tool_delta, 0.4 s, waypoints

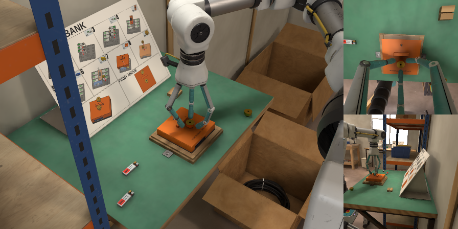R 47 666 724, 0 100 0, 91 0 42, 35, tips 0 -24 199, 21 12 199, -21 12 200. Camera 1582, 0 66 75, 100 1 0

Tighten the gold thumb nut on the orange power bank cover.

R500500500500500387501t500500500i499500500m500501500
